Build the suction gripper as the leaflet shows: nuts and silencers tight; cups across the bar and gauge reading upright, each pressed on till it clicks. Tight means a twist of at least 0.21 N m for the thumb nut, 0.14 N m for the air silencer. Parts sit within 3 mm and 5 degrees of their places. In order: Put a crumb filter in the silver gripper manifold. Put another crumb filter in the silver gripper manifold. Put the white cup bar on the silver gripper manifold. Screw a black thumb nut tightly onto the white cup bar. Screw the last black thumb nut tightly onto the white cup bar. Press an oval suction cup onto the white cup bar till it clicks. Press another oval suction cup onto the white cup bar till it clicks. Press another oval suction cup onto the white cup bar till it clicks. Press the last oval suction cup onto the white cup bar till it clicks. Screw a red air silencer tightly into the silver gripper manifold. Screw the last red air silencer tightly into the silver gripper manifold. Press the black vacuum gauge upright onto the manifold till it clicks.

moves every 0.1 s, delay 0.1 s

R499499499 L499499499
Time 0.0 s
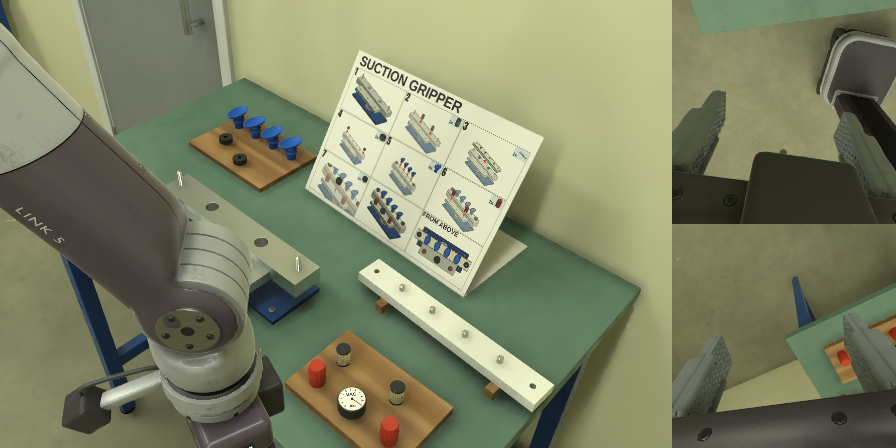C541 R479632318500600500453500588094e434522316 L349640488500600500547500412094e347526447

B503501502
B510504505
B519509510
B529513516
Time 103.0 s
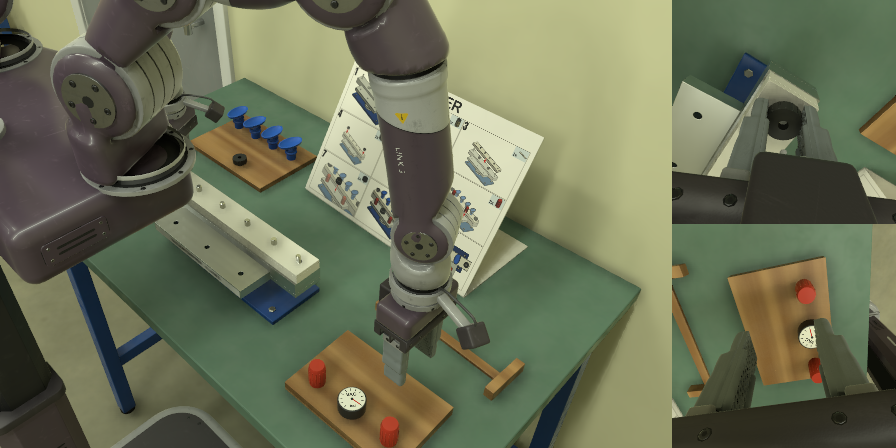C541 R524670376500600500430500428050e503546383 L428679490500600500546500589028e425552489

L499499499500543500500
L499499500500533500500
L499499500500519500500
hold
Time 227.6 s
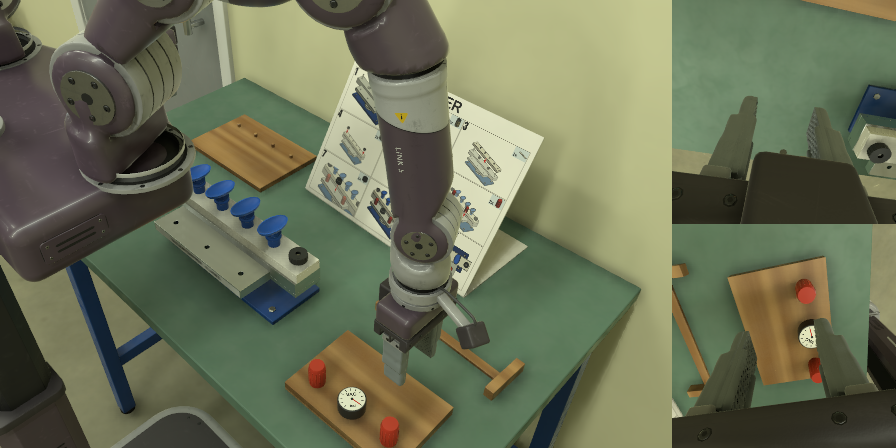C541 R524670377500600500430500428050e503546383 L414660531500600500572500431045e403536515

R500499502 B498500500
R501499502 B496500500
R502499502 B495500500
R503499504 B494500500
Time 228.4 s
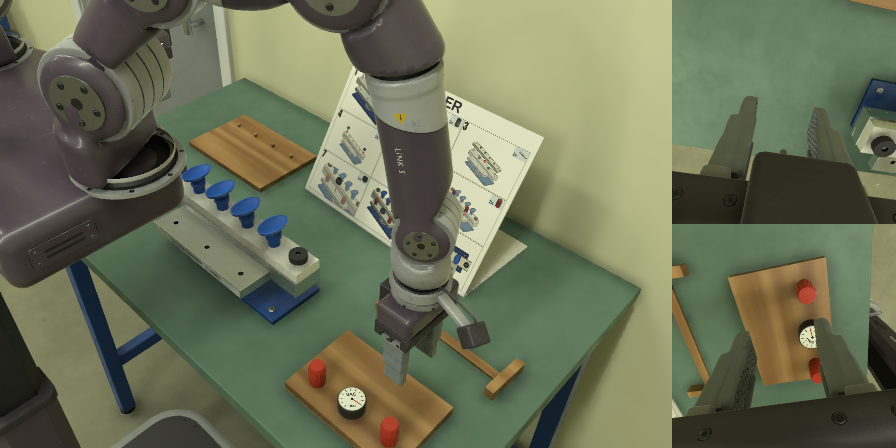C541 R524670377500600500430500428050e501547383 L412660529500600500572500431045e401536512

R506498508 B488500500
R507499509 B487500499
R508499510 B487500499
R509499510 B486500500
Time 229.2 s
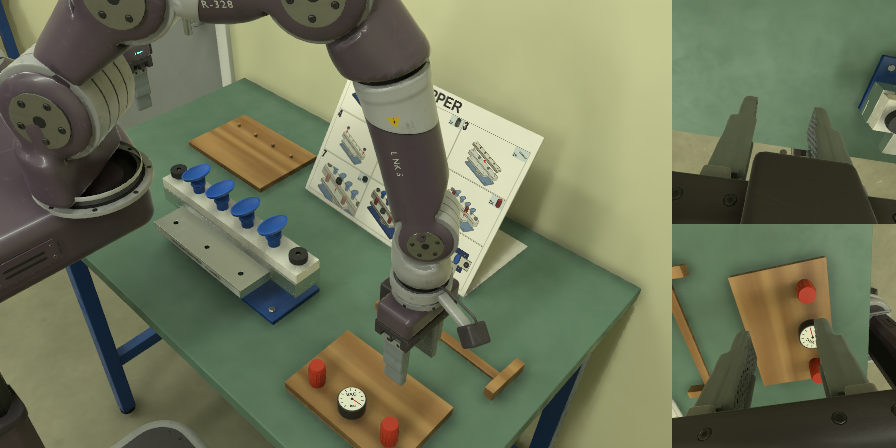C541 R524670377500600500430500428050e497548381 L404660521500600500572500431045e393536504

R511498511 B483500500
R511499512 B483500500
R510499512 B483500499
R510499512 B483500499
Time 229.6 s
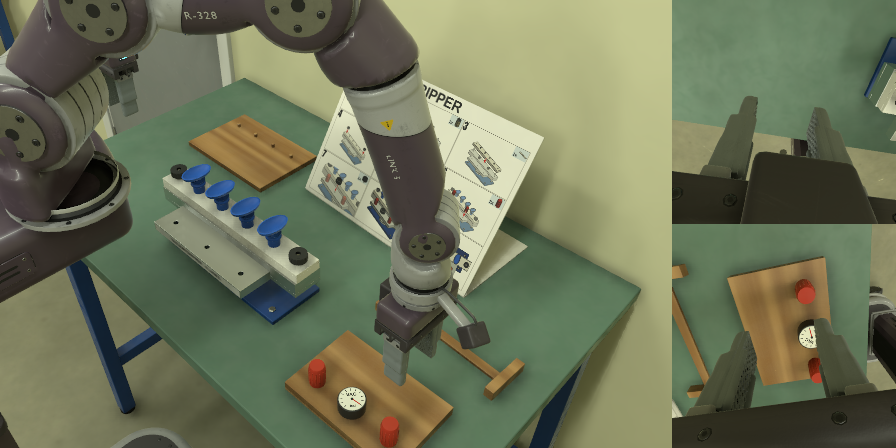C541 R524670376500600500430500428050e493550380 L399660515500600500572500431045e388536499

R510499512 B483500500
R510499511 B484500500
R510498511 B484500500
R510499511 B484500500
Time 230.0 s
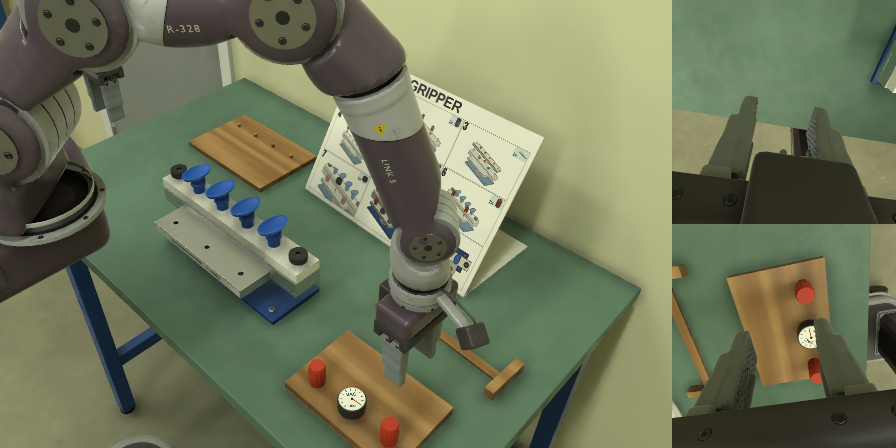C541 R524670376500600500430500429050e490552378 L394660510500600500572500430045e383536494

R509499510 B485500500
R508499510 B486500500
R508499510 B487500500
R508499509 B488500500
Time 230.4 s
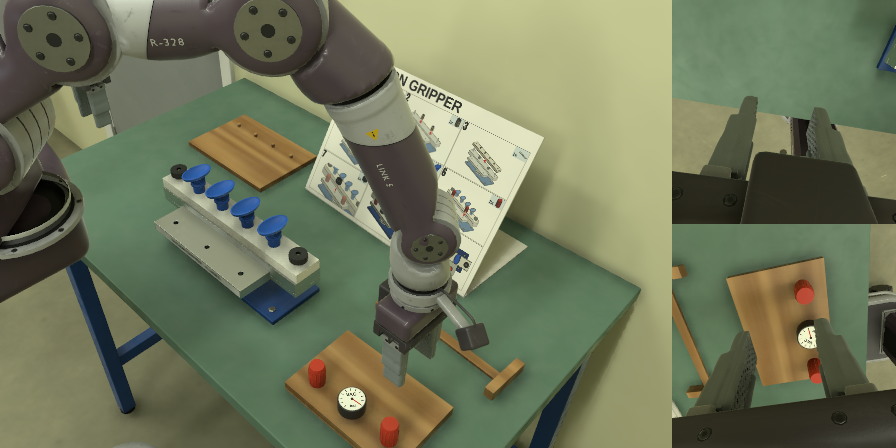C541 R524670376500600500430500429050e487553376 L389660505500600500572500430045e378536489

R507499508 B489500500
R505499507 B490500500
R505498506 B491500499
R505498505 B492500499
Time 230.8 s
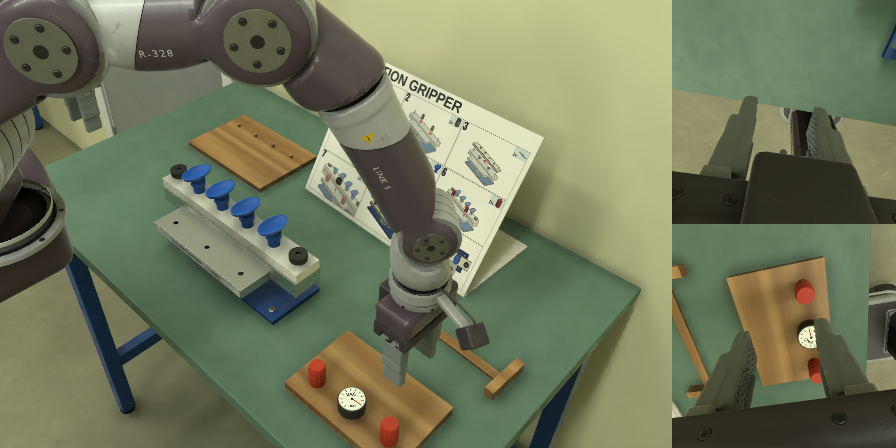C541 R524670376500600500430500428050e484555375 L386660502500600500572500430045e375536485

R503499505 B493500500
R502499504 B494500500
R502499503 B496500500
B497500500
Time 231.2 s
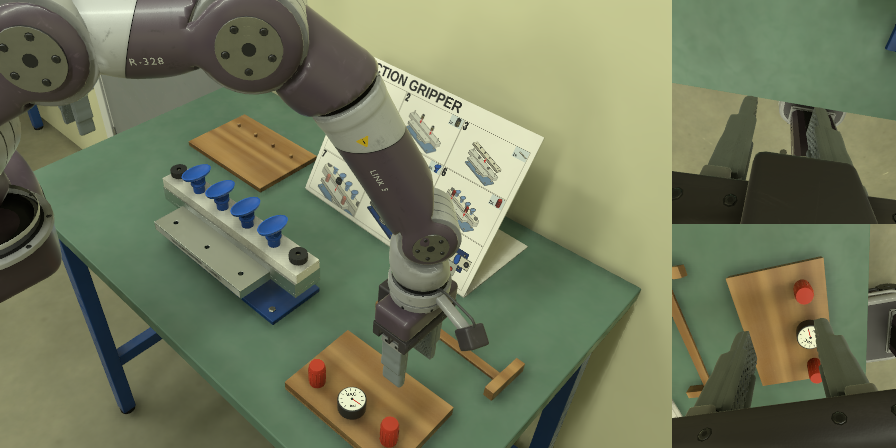C541 R524670376500600500430500429050e483556374 L384660500500600500572500430045e373536483

R500499501
hold
hold
R498499500500499500490
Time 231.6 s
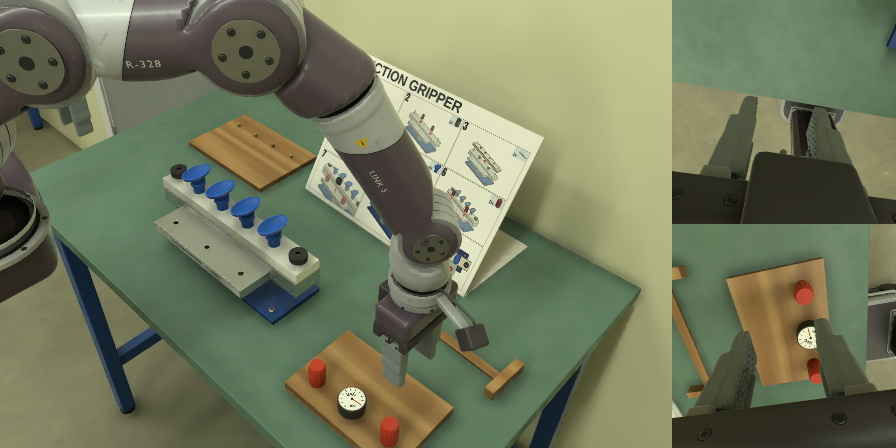C541 R524670376500600500430500429050e482556374 L383660499500600500572500430045e372536483

R493502503500496500500
R487505507500492500500
R480510512500489500500
R474513515500487499500
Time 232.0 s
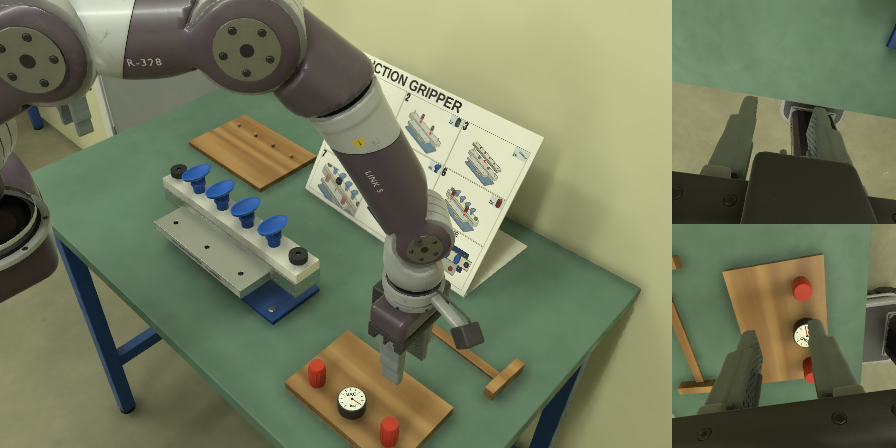C541 R521671377500600500435500424040e482556375 L383660499500600500572500430045e372536483

R471514516500485500500
R472513515500485500500
R472513514500485500500
R471514515501484500500
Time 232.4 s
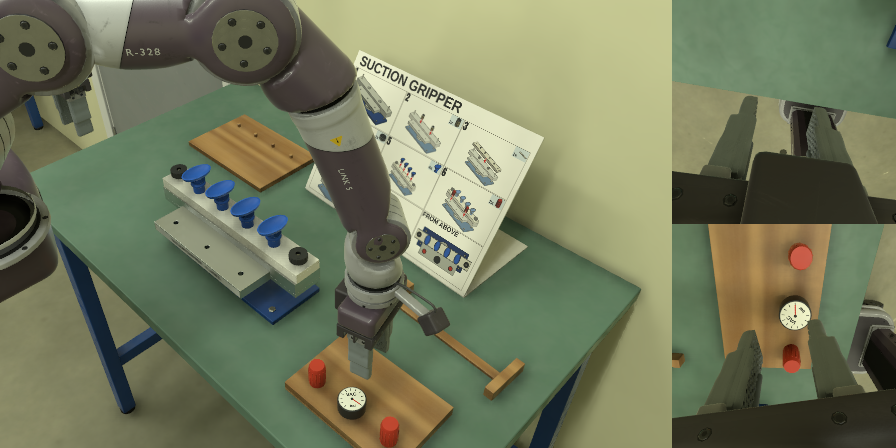C541 R510678384500600500452500412040e480557380 L383660499500600500572500430045e372536483

R471515515501485500500
R473516514500486500500
R478516513500487500500
R483515512500488500500
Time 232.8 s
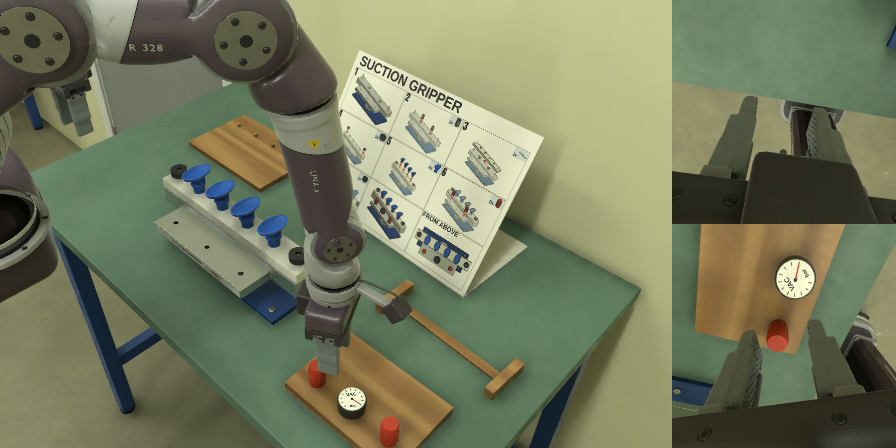C541 R497685391500600500476500403040e478562388 L383660499500600500572500430045e372536483

R488513509500492500500
R492510506501496500500
R495505503
hold
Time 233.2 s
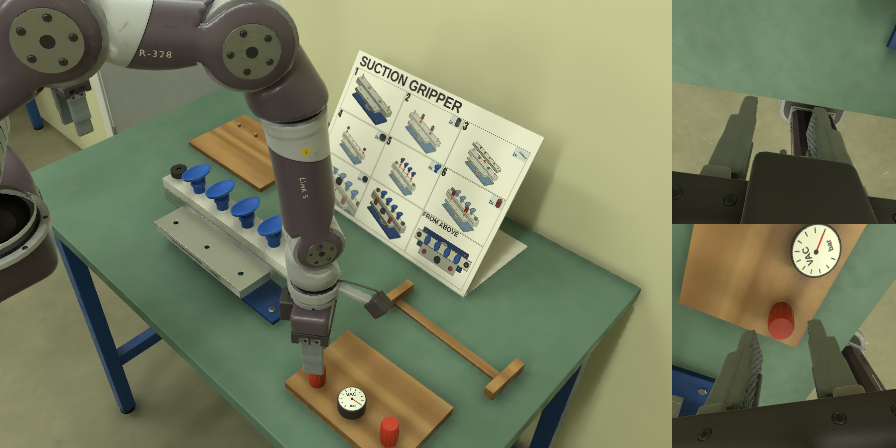C541 R493691395500600500486500401040e478565390 L383660499500600500572500430045e372536483

hold
hold
R501503501
R502508501
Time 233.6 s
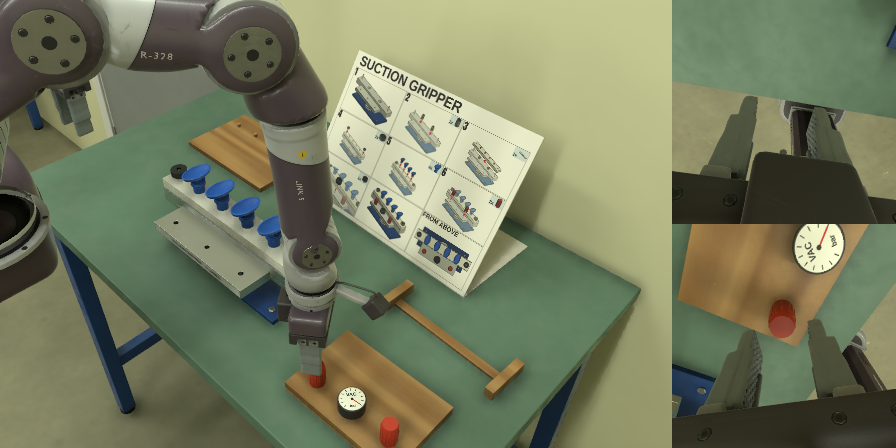C541 R493691395500600500486500401040e478565391 L383660499500600500572500430045e372536483

R501511500
R500512500
R499512500
R499510500
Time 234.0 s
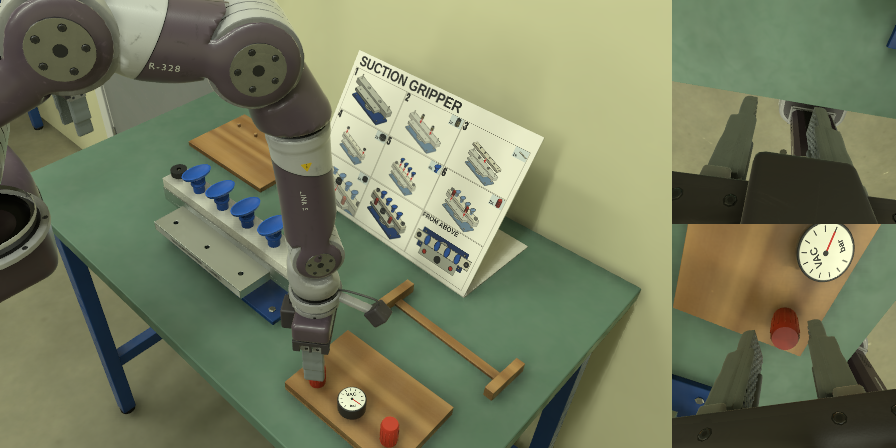C541 R494696396500600500486500401040e479570391 L383660499500600500572500430045e372536483

R499507499
R500504499
R499502499
hold
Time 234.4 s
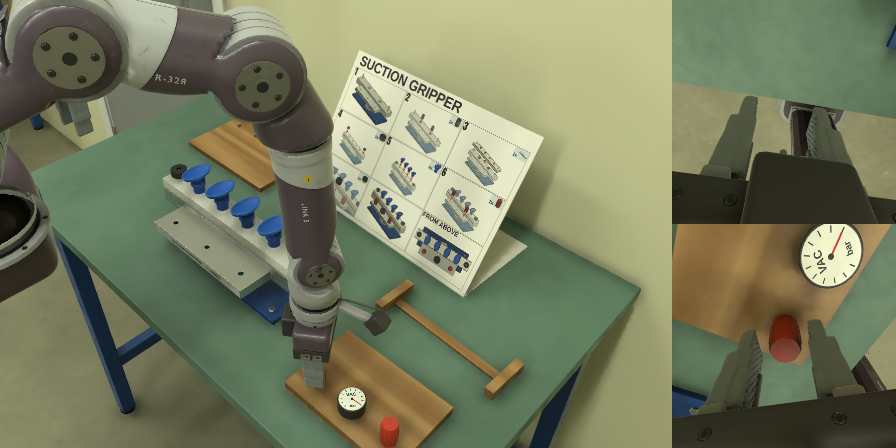C541 R494700396500600500486500401040e480574391 L383660499500600500572500430045e372536483

R499499500
hold
R499499500500500500496
hold
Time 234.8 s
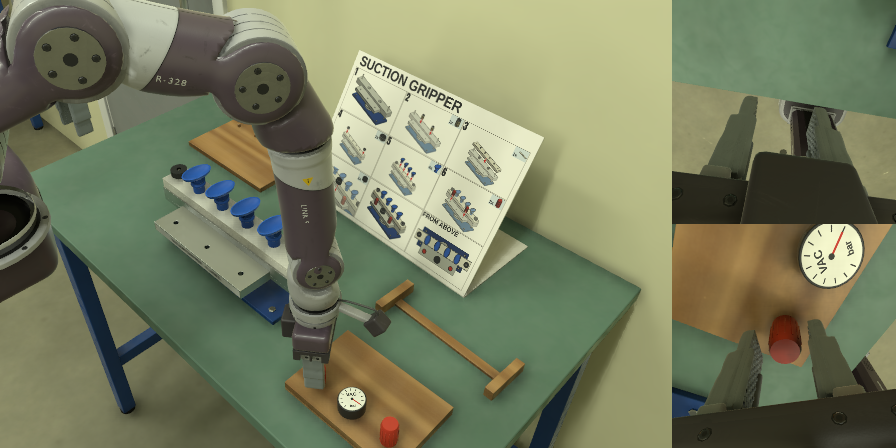C541 R494700396500600500486500401036e480574391 L383660499500600500572500430045e372536483

R499499499500500500496
hold
R499499500500500500496
hold
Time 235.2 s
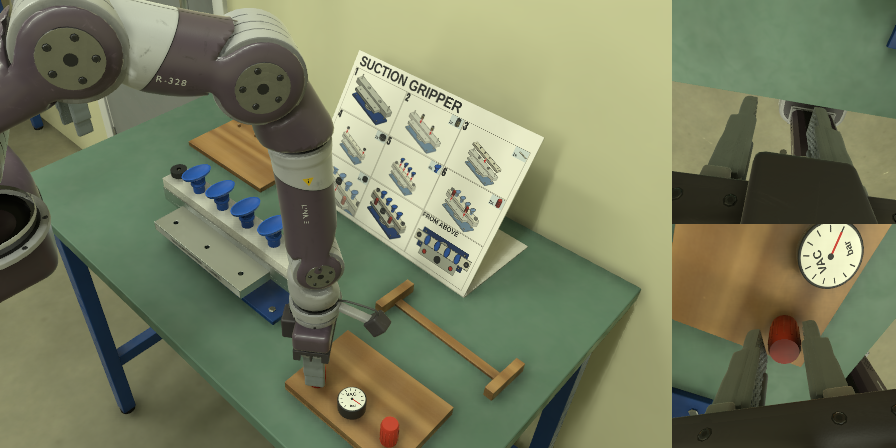C541 R494700396500600500486500401028e480574391 L383660499500600500572500430045e372536483

R499499500500500500496
hold
R500499499500500499496
hold
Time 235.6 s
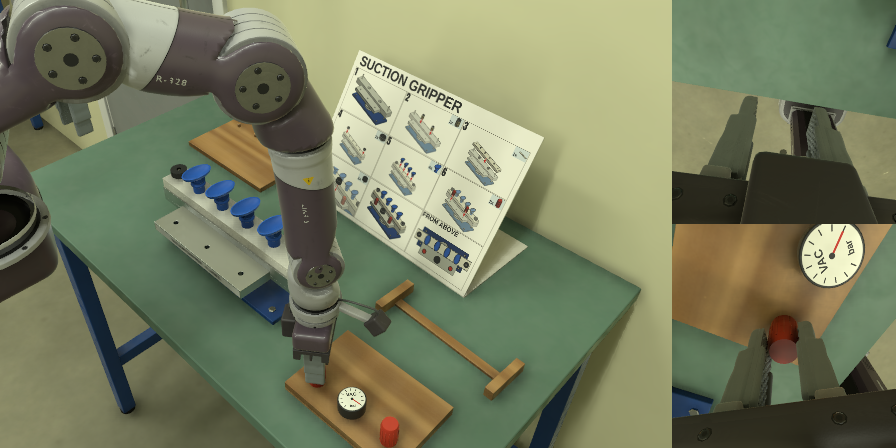C541 R494700396500600500486500401024e480574391 L383660499500600500572500430045e372536483

R499499500500500500496
hold
R499499500500500500505
hold
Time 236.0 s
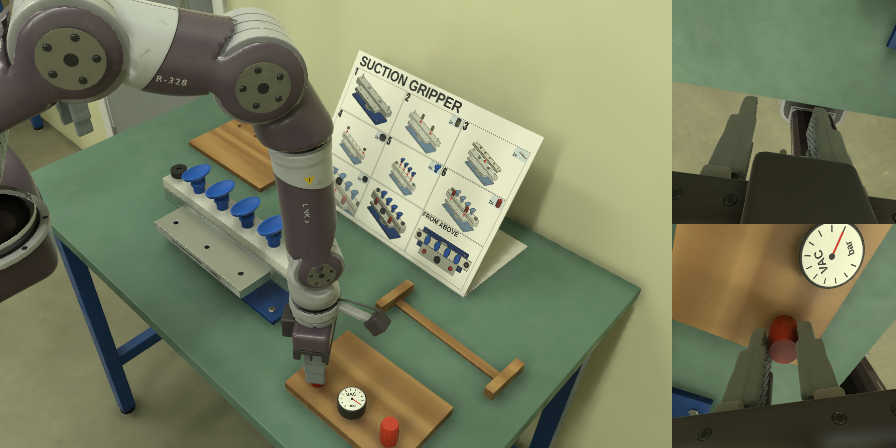C541 R494700396500600500486500401024e480574391 L383660499500600500572500430045e372536483

hold
R499490499
R498479499
R496469501500498500500
R493463504500496500500
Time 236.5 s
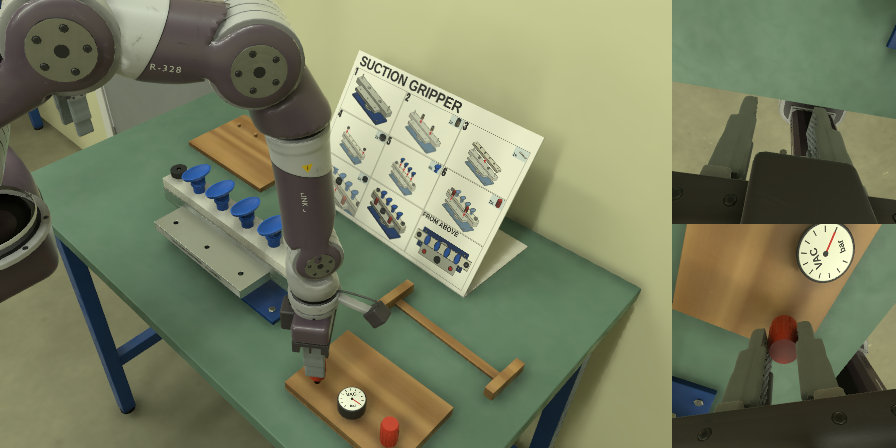C541 R493694396500600500486500401024e479570391 L383660499500600500572500430045e372536483

R486467511500493501500
R478474519500490501500
R472478525500487501500
R468480527500486501500
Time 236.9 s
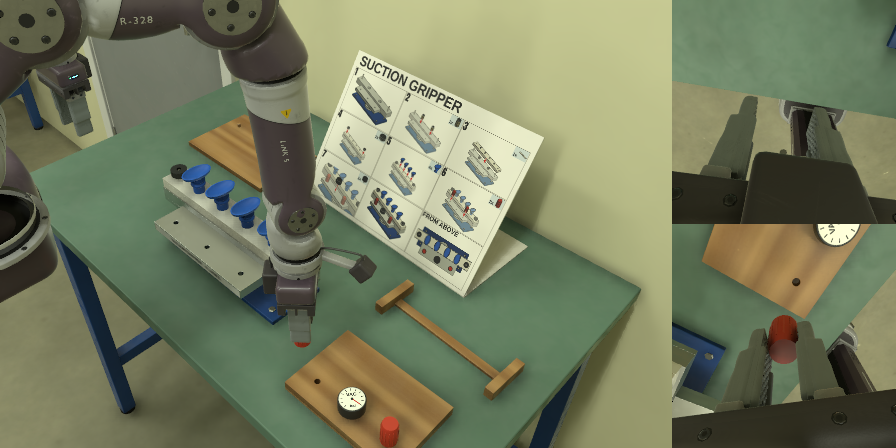C541 R487681402501600500498500400024e474556395 L383660499500600500572500430045e372536483

R466484528500485501500
R466488528500485501500e473489523
R466492529500484501500
R466495530500483500500
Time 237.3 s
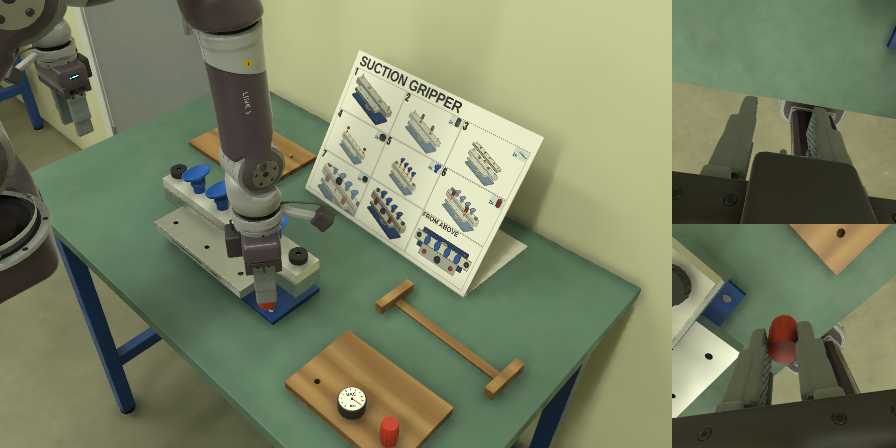C541 R473675414500600500520500402024e463549405 L383660499500600500572500430045e372536482

R466497531500482500500
R467499532500482501500
R468499533500482501500
R467498533500482500500
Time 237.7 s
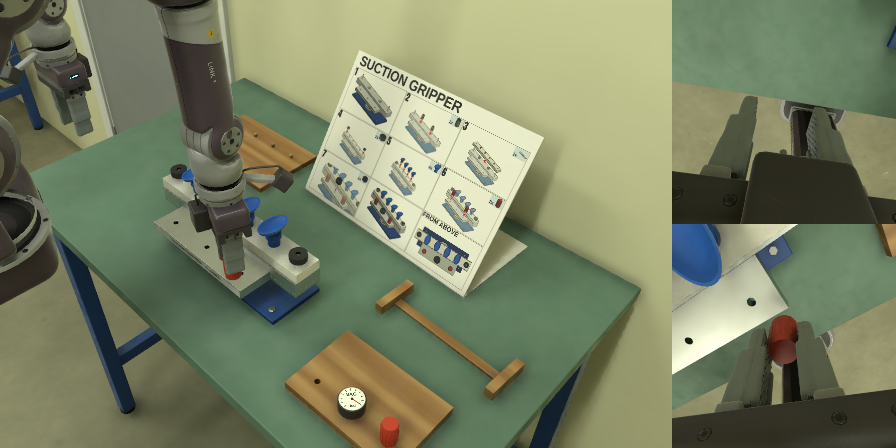C541 R459674428500600500545499411024e452548416 L383660499500600500572500430045e372536482

R466498532501483500500
R465499532501483501500
R465500531500483501500
R468500532500484501500
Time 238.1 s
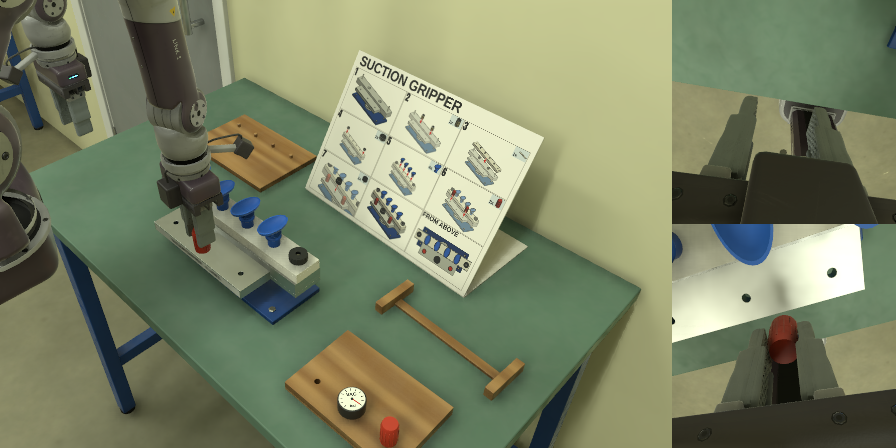C541 R445673442500600500566499425024e439548426 L383660499500600500572500430045e372536482

R470501532500485501500
R472501534501485501500
R478503534501486501500
R485504532501488500500
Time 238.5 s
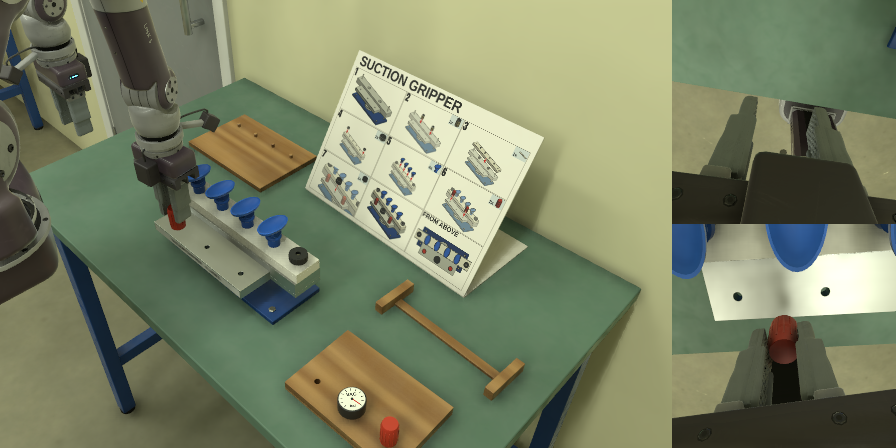C541 R433674457500600499581499442024e428550433 L383660499500600500572500430045e372536482

R491504525501490500500
R494503517501493501500
R497501508
R499499501500499500500
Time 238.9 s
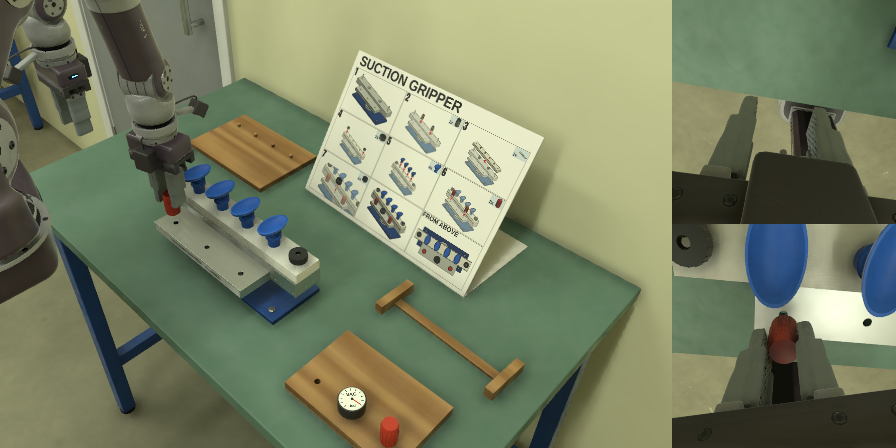C541 R429676467500600500588500453024e424555437 L383660499500600500572500430045e372536482

hold
hold
R500500499
hold
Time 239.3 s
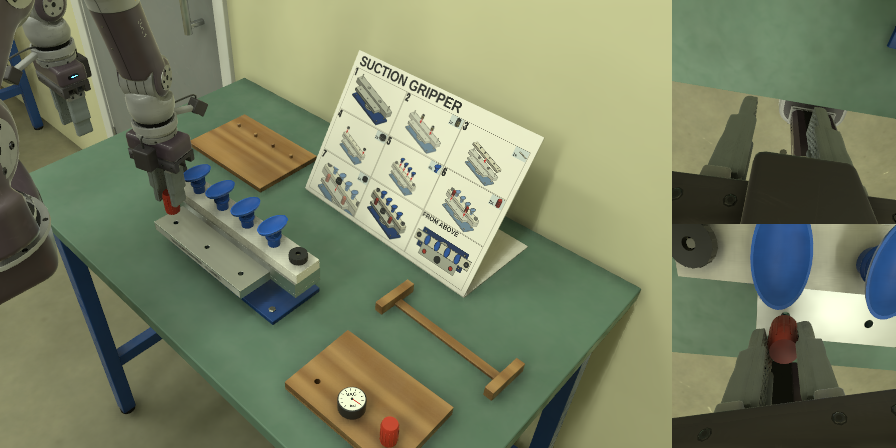C541 R429676467500600500588500453024e424555438 L383660499500600500572500430045e372536482

R500501498
R501504497
R501506497
R500506498
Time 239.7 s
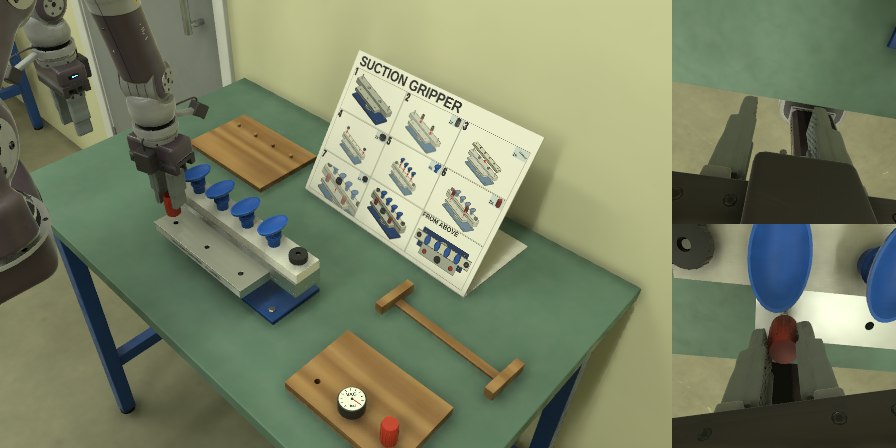C541 R429677467500600499588500453024e424556438 L383660499500600500572500430045e372536482

R500505498
R500504498
hold
R500500499
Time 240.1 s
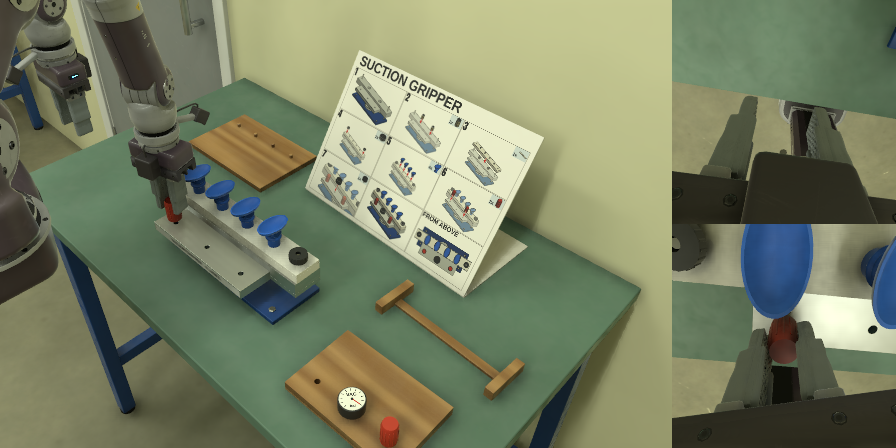C541 R429679466500600499588500453024e424558438 L383660499500600500572500430045e372536482

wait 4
R500499498
R500499497
hold
hold
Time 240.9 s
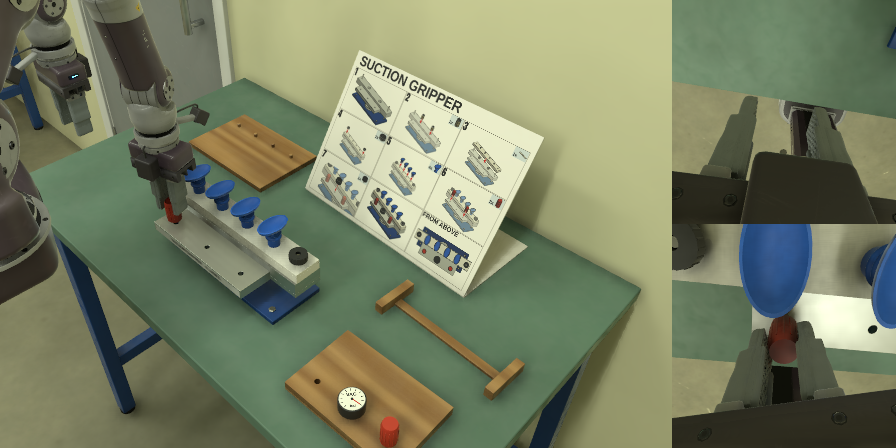C541 R429679466500600500588500453024e424558438 L383660499500600500572500430045e372536482

hold
R501500500
hold
R500501500
R500502499
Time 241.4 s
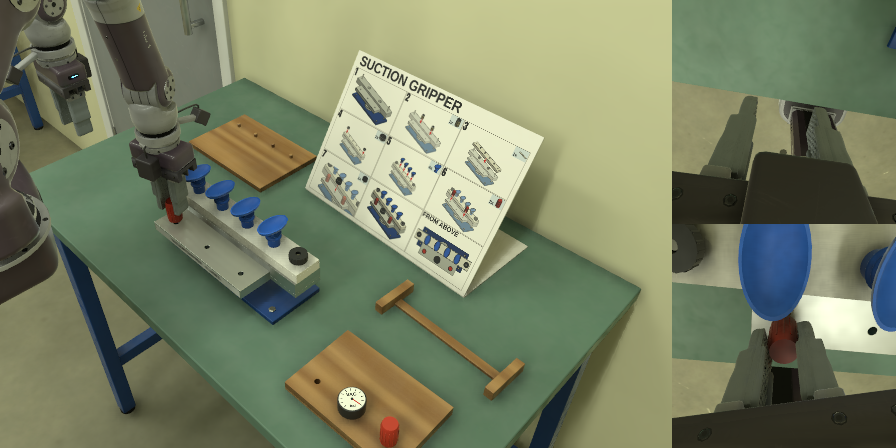C541 R430680467500600499588500453024e424558439 L383660499500600500572500430045e372536482

hold
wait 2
R500500499501500500500
hold
R500501499
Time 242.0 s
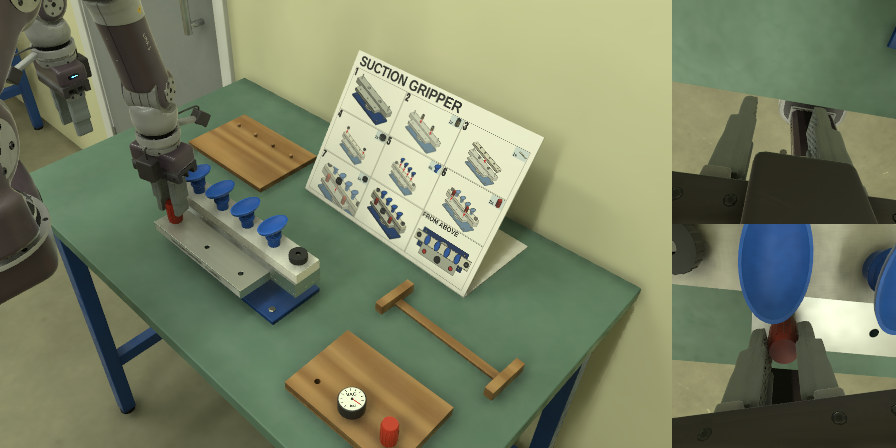C541 R429680467500600500588500453024e424559439 L383660499500600500572500430045e372536482

R500502499
hold
hold
R501501498500512500500
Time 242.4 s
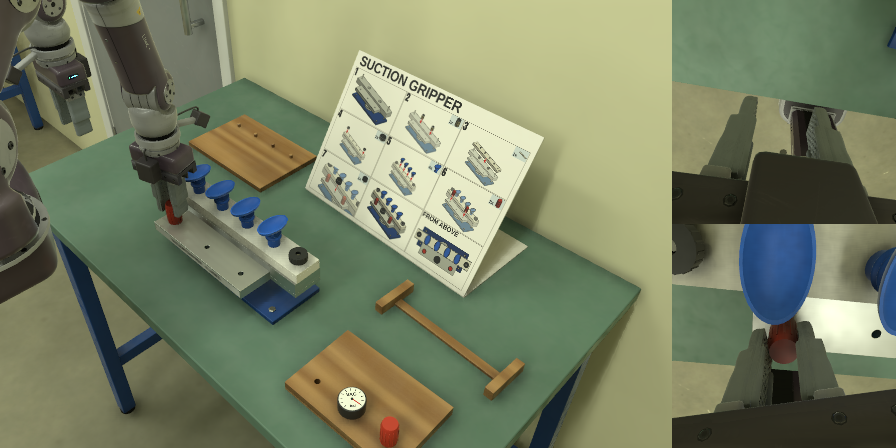C541 R429681467500600500588500453024e424560439 L383660499500600500572500430045e372536482

R501501498500526500500
R501501498500538500500
R500501498500546500500
R500501499500550500500
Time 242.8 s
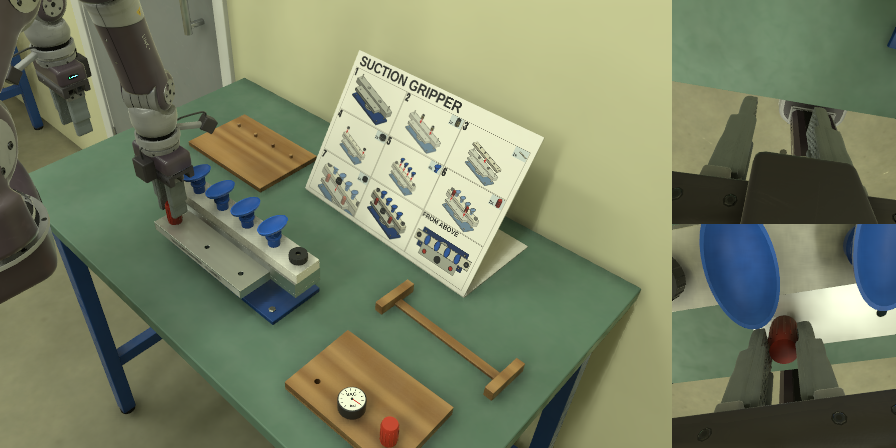C541 R429681467500600500568500427024e424560439 L383660499500600500572500430045e372536482

R500501499501551500500
R500501499501550500500
R500501500500550500500
R500501500500550500500
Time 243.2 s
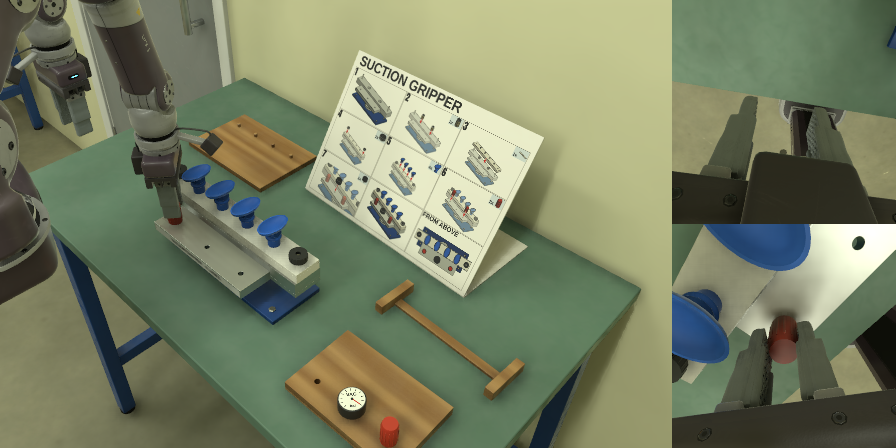C541 R430681466500600500500500400024e424560439 L383660499500600500572500430045e372536482

R500500500501550501500
R500500500501550501500
R500500500501551500500
R500501500500551500500
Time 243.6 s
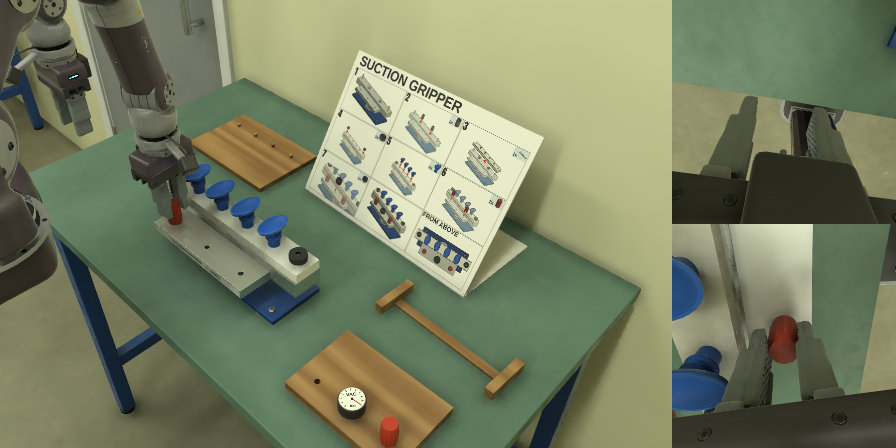C541 R430681466500600500432500427024e424560439 L383660499500600500572500430045e372536482

R501501500501550500500
R501501500501550500500
R501501500501551500500
R501501500501551500500
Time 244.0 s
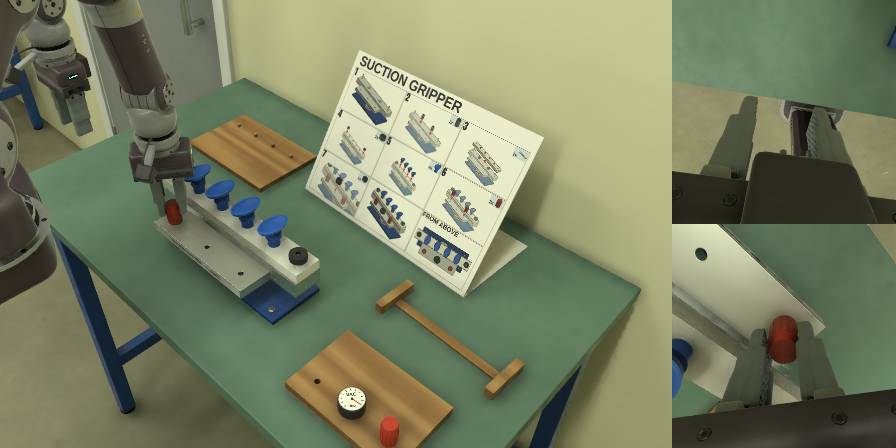C541 R429681466500600500400500502024e424560439 L383660499500600500572500430045e372536482

R501501500501550500500
R501501500501550500500
R501501500501550500500
R501501500501550500500
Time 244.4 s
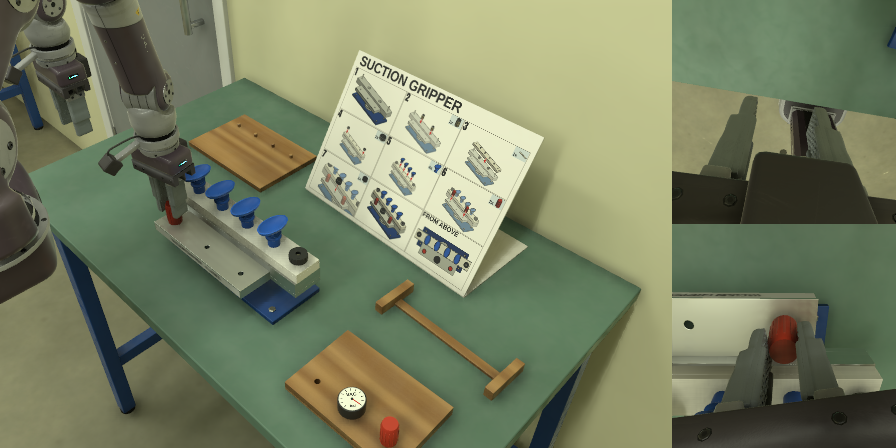C541 R429681466500600500422500563024e424560439 L383660499500600500572500430045e372536482

R502501500501551500500
R502501499501551500500
R502501499501550500500
R502501499501550500500
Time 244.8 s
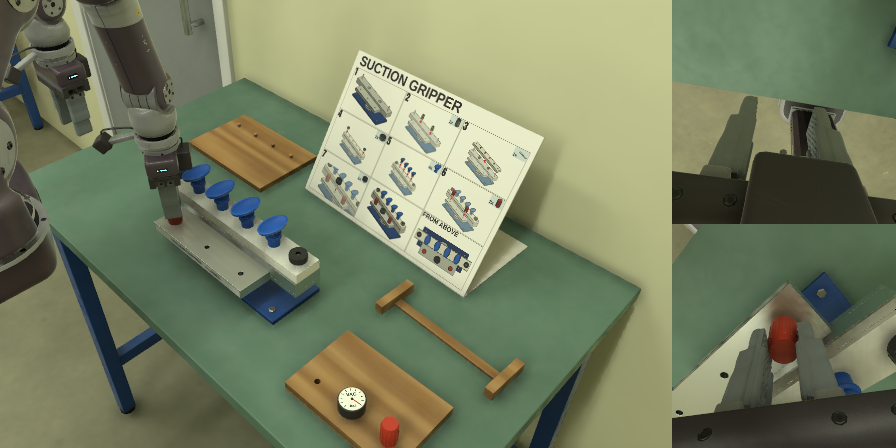C541 R429681466500600500495500600024e424560439 L383660499500600500572500430045e372536482

R502501499501551500500
R502501499501551500500
R501501499501550500500
R501501499501550500500
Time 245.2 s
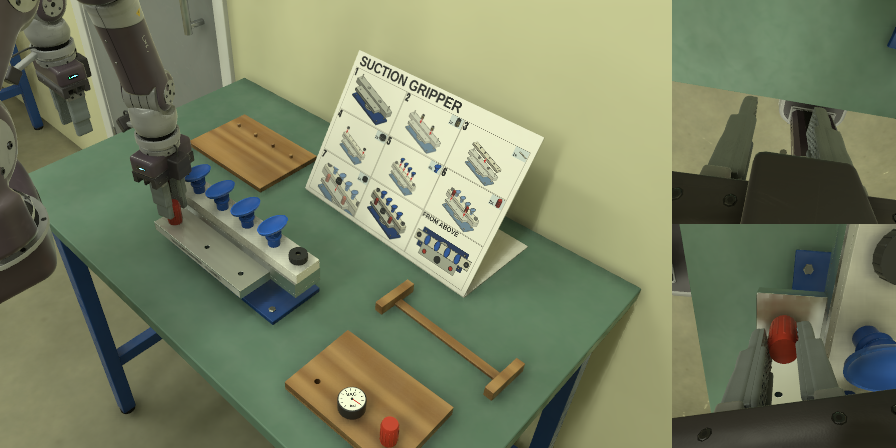C541 R429681466500600500557500582024e424560439 L383660499500600500572500430045e372536482

R501501499500549500500
R501501499500542499500
R501501499500533499500
R501501499501519500500
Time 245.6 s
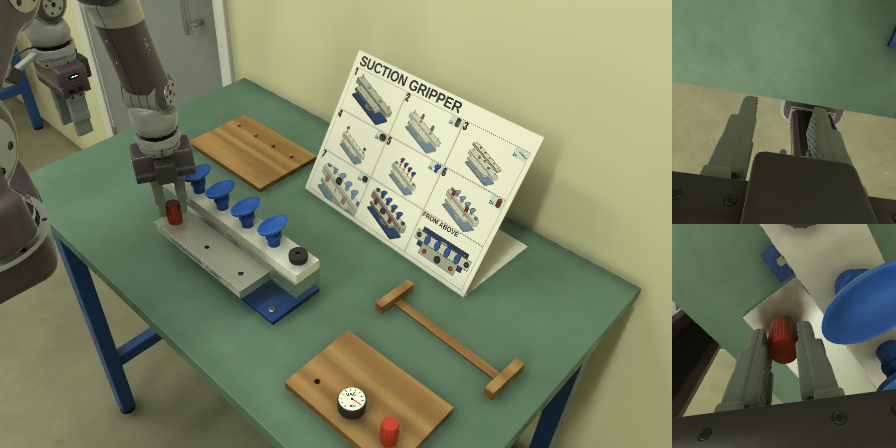C541 R429681467500600500596500526024e424560439 L383660499500600500572500430045e372536482

hold
hold
R501501498500500500515
R501501498500500500507
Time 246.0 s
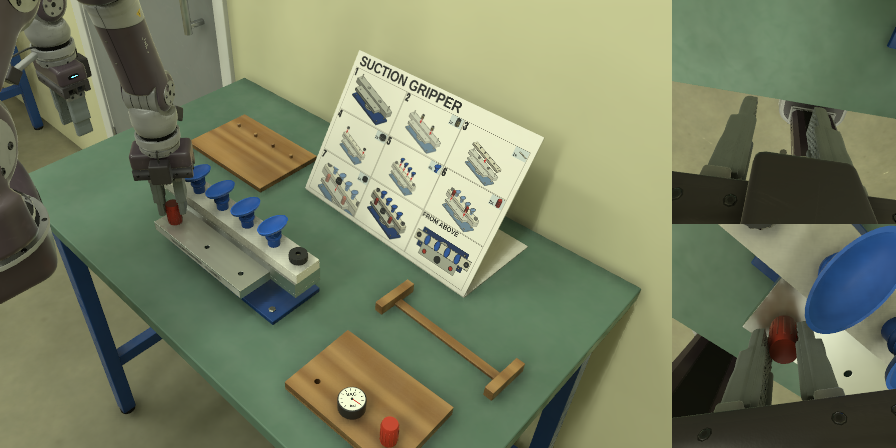C541 R429681467500600501599500510024e424560439 L383660499500600500572500430045e372536482

R500500499500500499496
R500496499
R499492499
R499487498500500500496
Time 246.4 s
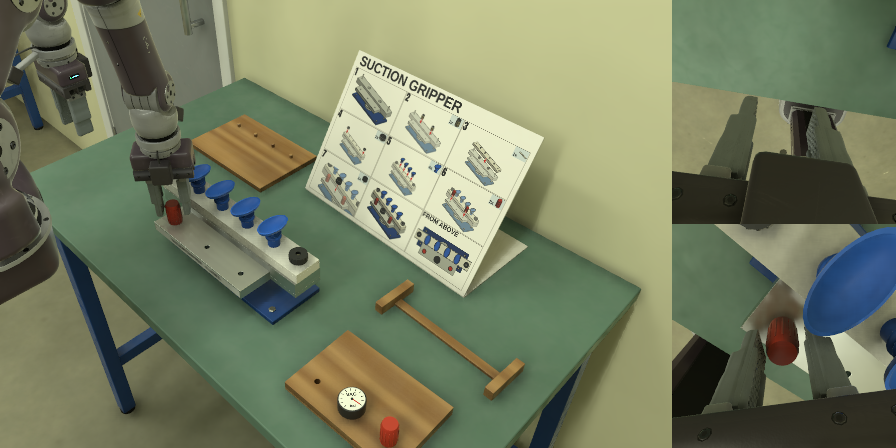C541 R429681467501600500599499510035e424559438 L383660499500600500572500430045e372536482

R500485498500498500500
R501490498500487500500
R501496499500473500500
R500498499500460500500
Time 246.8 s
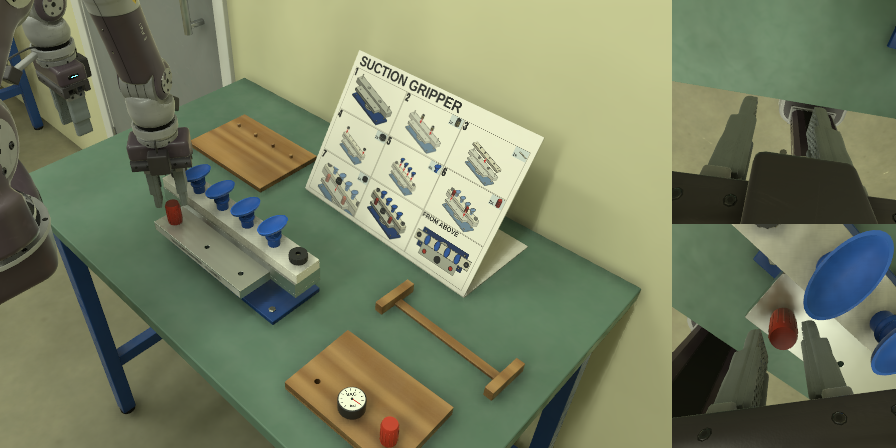C541 R429676466501600500598499518031e424556437 L383660499500600500572500430045e372536482

R500499499500451500500
R499499498500448500500
R500499498500447500500
R500499498500447500500
